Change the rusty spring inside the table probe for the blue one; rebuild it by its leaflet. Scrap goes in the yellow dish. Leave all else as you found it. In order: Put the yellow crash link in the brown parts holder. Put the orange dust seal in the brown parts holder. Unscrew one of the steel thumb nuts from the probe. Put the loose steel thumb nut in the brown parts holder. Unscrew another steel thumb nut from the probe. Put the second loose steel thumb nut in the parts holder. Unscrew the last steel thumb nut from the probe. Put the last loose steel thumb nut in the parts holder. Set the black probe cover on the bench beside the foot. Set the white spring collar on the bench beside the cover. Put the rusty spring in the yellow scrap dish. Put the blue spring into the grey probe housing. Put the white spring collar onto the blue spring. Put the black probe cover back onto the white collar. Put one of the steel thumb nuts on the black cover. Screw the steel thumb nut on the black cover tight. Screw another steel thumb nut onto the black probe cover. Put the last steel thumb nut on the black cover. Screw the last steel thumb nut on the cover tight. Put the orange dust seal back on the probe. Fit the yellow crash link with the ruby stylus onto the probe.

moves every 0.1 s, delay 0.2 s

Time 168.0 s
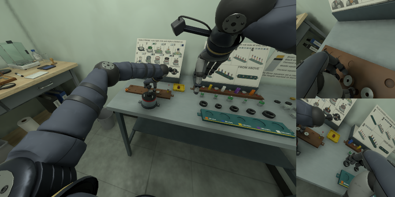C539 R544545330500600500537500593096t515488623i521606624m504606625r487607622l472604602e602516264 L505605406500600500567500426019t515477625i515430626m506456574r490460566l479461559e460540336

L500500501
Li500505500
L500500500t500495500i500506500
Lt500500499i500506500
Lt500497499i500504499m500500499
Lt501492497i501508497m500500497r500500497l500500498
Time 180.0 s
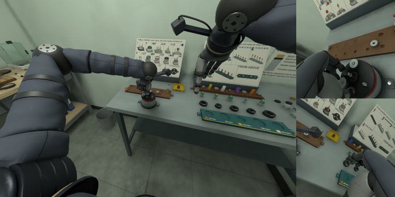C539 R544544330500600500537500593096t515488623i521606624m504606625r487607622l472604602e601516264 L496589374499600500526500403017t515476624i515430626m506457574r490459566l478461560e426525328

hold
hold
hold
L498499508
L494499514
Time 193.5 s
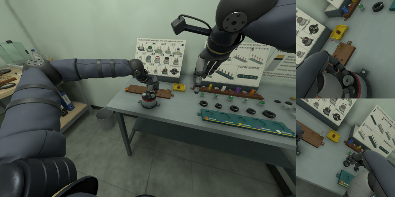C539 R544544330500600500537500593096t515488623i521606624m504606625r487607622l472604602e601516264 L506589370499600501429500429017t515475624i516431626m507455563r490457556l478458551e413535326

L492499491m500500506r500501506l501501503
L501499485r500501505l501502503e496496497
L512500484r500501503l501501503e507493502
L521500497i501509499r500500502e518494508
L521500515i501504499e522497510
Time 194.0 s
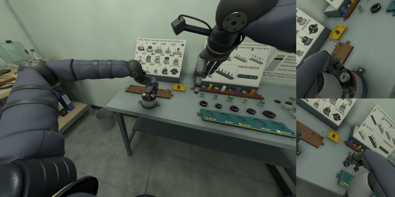C539 R544544330500600500537500593096t515488623i521606624m504606625r487607622l472604602e602516264 L506589366500600500429500429020t515475624i514425626m507457573r490460564l479461557e411535325

L502500529i500501500m500500501l500500501e508502505
L478500531500500499500i500499500e490506497
L467500512
L470500492t491493500
L497501474t496495499
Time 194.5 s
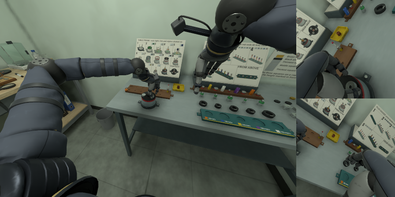C539 R544544330500600500537500593096t515488623i521606624m504606625r487607622l472604602e601516265 L506589375500600500429500429024t523483625i515431625m507457574r490460566l479461559e415535328

L523500470t499499500
L534500486
L527500508i502509499
L501499527i500502500e511499505
L476501531
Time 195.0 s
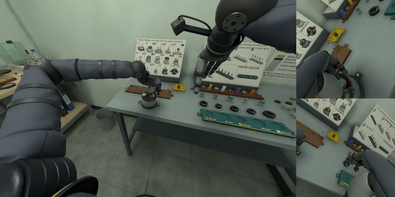C539 R544544330500600500537500593096t515488623i521606624m504606625r487607622l472604602e601516265 L510589367500600500429500429018t515476625i515430625m507457574r490460566l479461559e414535327

L467500513
L471500492t491494499
L498501473t496496499
L523500469
L534499486t499500500e526490511
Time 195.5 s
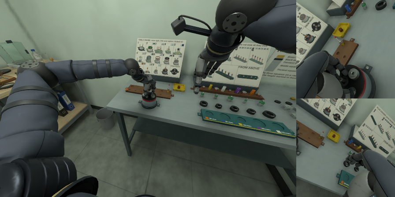C539 R544544330500600500537500593096t515488623i521606624m504606625r487607622l472604602e602516264 L502589371501600500429501429018t516476625i515430626m507457574r490460566l479461559e410536324

L527500509i502509499e527492511
L501499528i500502499
L476501531
L467500513i500499500
L472500492t491493499
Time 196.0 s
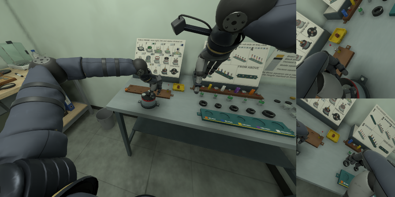C539 R544544330500600500537500593096t515488623i521606624m504606625r487607622l472604602e601516265 L509589372500600500429500430020t523479625i515431625m507457574r490460566l479461559e416534328

L499501473t496495499
L523500469t499499500e509491503
L533499486
L527499509i501509499
L501500528i500502500
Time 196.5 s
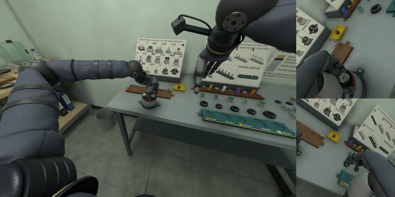C539 R544544330500600500537500593096t515488623i521606624m504606625r487607622l472604602e602516264 L508589365501600500429501429019t515476624i515427626m507457574r490460566l479461559e411535325

L476501532
L467501512
L471500492t491493499e475502487
L498500473t496495499
L523500469t499498500
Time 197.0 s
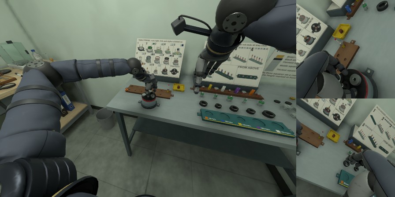C539 R544544330500600500537500593096t515488623i521606624m504606625r487607622l472604602e602516264 L503589374500600500429500429020t517478625i515430625m507457574r490460566l479461559e413537326

L534500486t499500500
L527500509i502509499
L501499528i500502500
L476501531e491505497
L467501512e478504490
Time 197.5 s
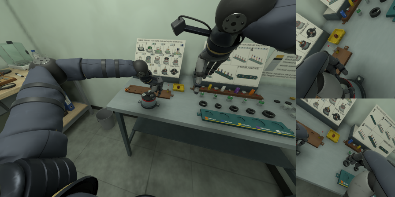C539 R544544330500600500537500593096t515488623i521606624m504606625r487607622l472604602e601516265 L512589370500600500429500429017t515476624i515431625m507457574r490460566l479461559e416535328

L471500492t491493500
L498501473t496495500
L523500469t499499500
L534500486
L527500509i502509499e526493511
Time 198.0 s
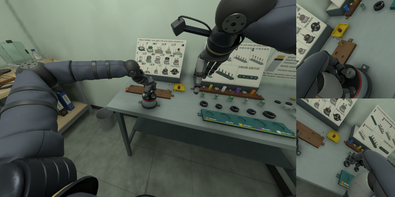C539 R544545330500600500537500593096t515488623i521606624m504606625r487607622l472604602e602516264 L504589368501600501430501429021t515475625i513423626m507457574r490460566l479461559e410536324

L501499528i500502500
L476500532
L467501513
L472501492t491493499
L499501473t496495499
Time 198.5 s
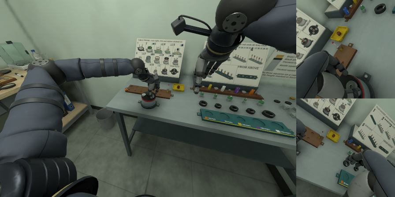C539 R544544330500600500537500593096t515488623i521606624m504606625r487607622l472604602e601516265 L505589375500600500429500429024t522483625i515431626m507457574r490460566l479461559e415535328

L523499469t498499500e510491503
L533499486t499500500i501503499
L526499509i502508498
L501500528i500502500
L477501532
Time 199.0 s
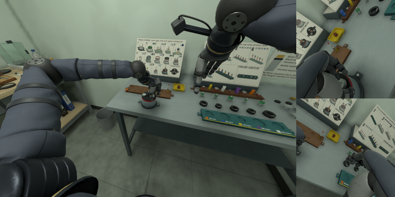C539 R544544330500600500537500593096t515488623i521606624m504606625r487607622l472604602e601516265 L510589367500600501429500429018t515476625i515430626m507457574r490460566l479461559e414534327

L467501512
L471501492t491493499e474503487
L498501473t495495499e489496493
L523499469t498498500e511493504
L533500486t499500500i501503499e525492511
